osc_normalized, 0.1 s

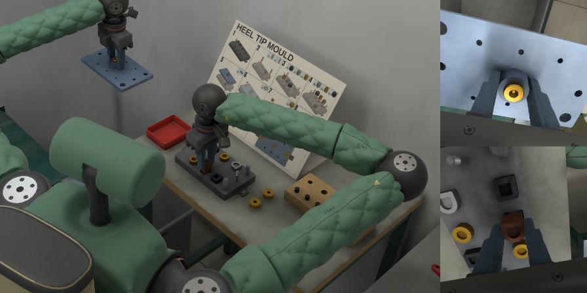R 535 52 60, 0 0 -100, -97 24 0, 26. L 675 474 131, 0 0 -100, -25 -97 0, 34. Camera -594 -631 1283, 65 37 -66, 54 -84 6

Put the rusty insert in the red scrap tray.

[0.000, 0.000, 0.000, 0.000, 0.000, 0.000, 0.99, 0.000, 0.000, 0.000, 0.000, 0.000, 0.000, 0.57]
